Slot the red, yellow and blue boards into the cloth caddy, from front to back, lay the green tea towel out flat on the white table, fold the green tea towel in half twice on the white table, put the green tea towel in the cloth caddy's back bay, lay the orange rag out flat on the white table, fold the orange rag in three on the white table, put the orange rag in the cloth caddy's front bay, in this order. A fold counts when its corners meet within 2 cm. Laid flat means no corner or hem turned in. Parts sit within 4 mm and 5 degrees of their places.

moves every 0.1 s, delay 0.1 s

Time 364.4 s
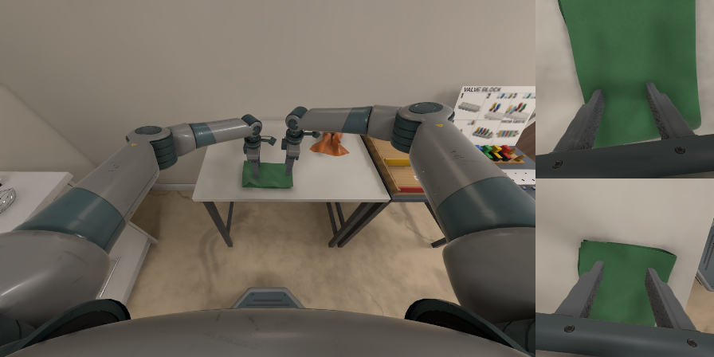C552 R524660390495600500495500400060e591564339 L488671396506600500495501400060e426580338 E500552

hold
R499502499
R498506499
R497513499
R496519499
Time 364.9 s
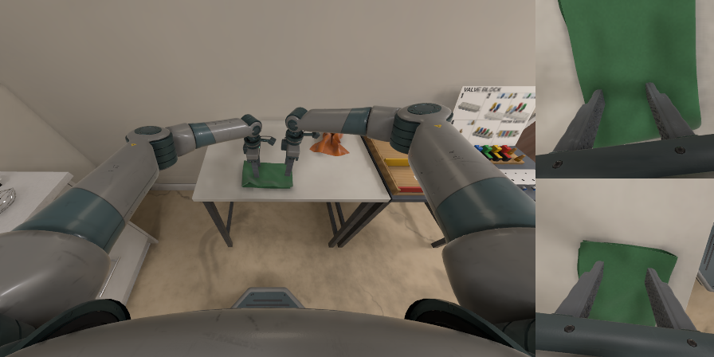C552 R524661390495600500495500400060e590565339 L488671396506600500495501400060e426580338 E500552

R495522498e488514500 L498500499499500500500
R495522498
R496519498 L498500499
R496515498
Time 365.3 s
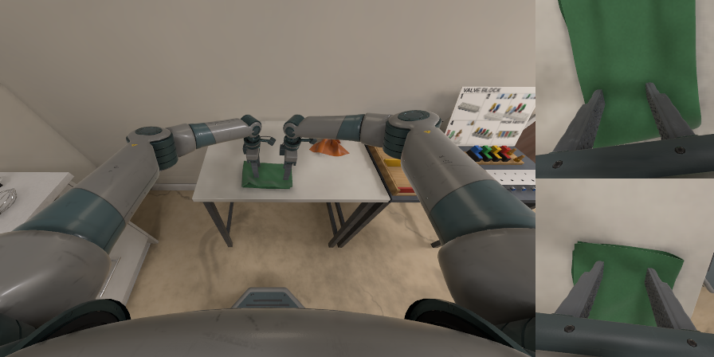C552 R522669390495600500495500400060e588569339 L488672396506600500495500400060e426580337 E500552

R498509499 L499500499
R498504499
hold
hold
